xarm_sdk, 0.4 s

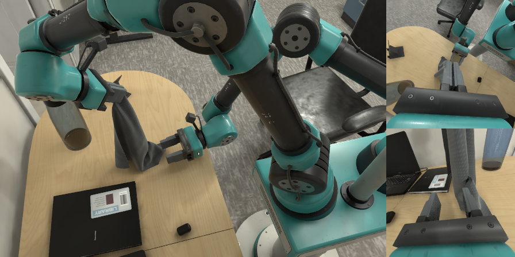R 243 497 85, -12 99 -8, 99 12 0, 48. L 260 599 347, 30 -68 -67, -91 -40 0, 2. Camera -286 546 862, 60 -15 -78, -24 -97 0
right.set_servo_cartesian([243.3, 497.0, 85.4, 178.5, -85.3, 98.6])
right.set_gripper_position(435)
left.set_servo_cartesian([259.9, 598.8, 347.5, -179.8, -47.9, -66.3])
left.set_gripper_position(15)

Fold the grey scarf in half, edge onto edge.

right.set_servo_cartesian([211.1, 557.3, 97.2, 178.4, -85.3, 93.6])
left.set_servo_cartesian([259.5, 599.0, 347.5, -179.8, -47.9, -66.3])
left.set_gripper_position(0)
